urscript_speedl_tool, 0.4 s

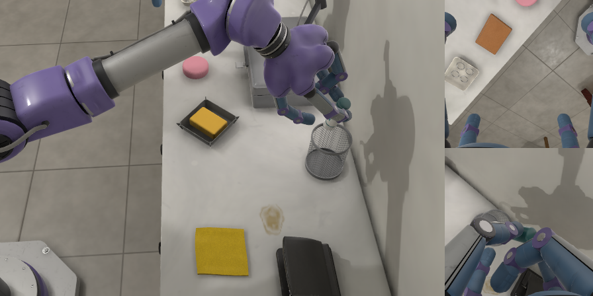R 209 639 590, 68 73 2, 6 -3 -100, 19, tips 0 -5 175, -26 0 114, 0 33 185, -68 0 182. L -141 627 978, 0 100 0, -2 0 -100, 195, tips 0 110 179, 110 0 179, 0 -110 179, -110 0 179. Camera 1650, 0 80 60, 100 0 0

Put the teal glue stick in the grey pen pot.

speedl(in_tool([-0.016, -0.002, 0.016, -0.05, -0.01, -0.04]), a=5) # right
rq_move(250) # right
set_thumb([0.000, 0.000, 0.000]) # right
set_index([0.000, 0.000, 0.000]) # right
set_middle([0.000, 0.000, 0.000]) # right
set_ring([0.000, 0.000, 0.000]) # right
speedl(in_tool([0.000, 0.000, 0.000, 0.00, 0.00, 0.00]), a=5) # left
rq_move(0) # left
set_thumb([0.000, 0.000, 0.000]) # left
set_index([0.000, 0.000, 0.000]) # left
set_middle([0.000, 0.000, 0.000]) # left
set_ring([0.000, 0.000, 0.000]) # left
